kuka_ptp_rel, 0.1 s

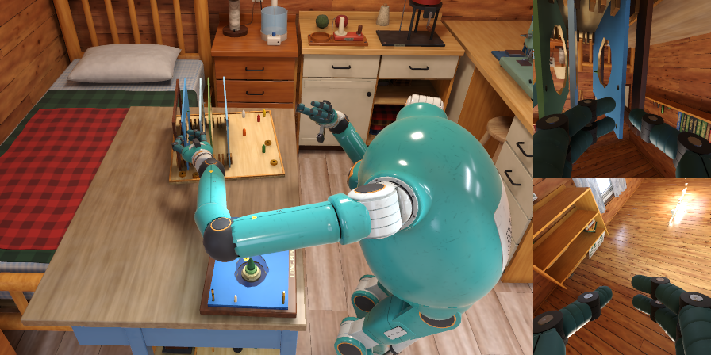R joints 24 6 14 136 -63 57 51, 358 -103 1121, 19 78 60, -98 10 18, 20, tips 0 -19 145, 12 18 146, -12 18 147. L joints 89 57 -70 96 -10 -20 4, 703 29 998, 77 -62 -11, 63 78 0, 14, tips 0 16 145, 12 -15 147, -12 -14 146. Torso joints 414. Base. Camera -21 974 1765, 34 -71 -62, -90 -43 0

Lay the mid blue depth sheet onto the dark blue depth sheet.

R: PTP_REL {A1 -0.06, A2 -0.01, A3 0.02, A4 0.10, A5 0.02, A6 0.00, A7 0.02}
R: GRIP(19.8)
L: PTP_REL {A1 -2.23, A2 -2.28, A3 3.06, A4 -1.75, A5 -3.48, A6 0.76, A7 0.30}
L: GRIP(13.2)
